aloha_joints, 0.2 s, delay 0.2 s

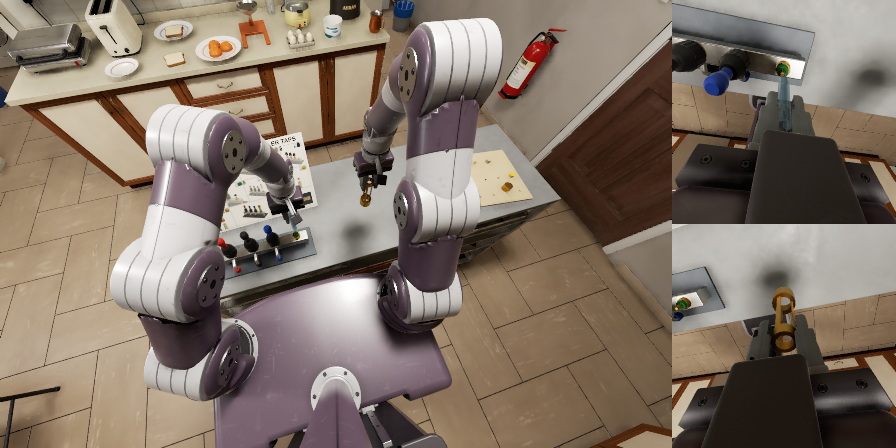R joints 7 32 -6 123 0 32 -8, 413 -235 1107, 0 0 -100, 0 -100 0, 27. L joints -27 33 19 101 -1 27 28, 407 14 1033, 0 1 -100, 1 -100 -1, 15. Torso joints 856. Base. Camera 5 -19 1713, 45 -12 -89, -27 -96 0
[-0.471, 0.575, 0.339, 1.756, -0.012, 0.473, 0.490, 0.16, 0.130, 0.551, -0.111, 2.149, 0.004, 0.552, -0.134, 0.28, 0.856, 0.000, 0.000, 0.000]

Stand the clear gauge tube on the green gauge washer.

[-0.467, 0.579, 0.343, 1.756, -0.012, 0.464, 0.485, 0.13, 0.130, 0.551, -0.112, 2.149, 0.004, 0.554, -0.134, 0.22, 0.856, 0.000, 0.000, 0.000]
